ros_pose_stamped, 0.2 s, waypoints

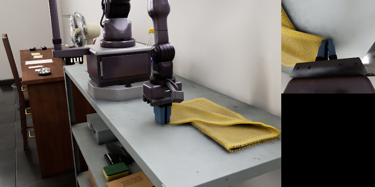R 328 7 855, 0 0 -100, 4 -100 0, 7. Camera 925 -323 1153, -87 38 -31, 41 91 -2
pose: {position: {x: 0.3279, y: 0.0069, z: 0.8555}, orientation: {x: 1.000, y: 0.022, z: 0.001, w: 0.001}}
gripper: {position: 0.0066}

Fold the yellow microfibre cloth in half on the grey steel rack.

pose: {position: {x: 0.3275, y: 0.0076, z: 0.8539}, orientation: {x: 1.000, y: 0.022, z: 0.000, w: 0.001}}
gripper: {position: 0.0077}
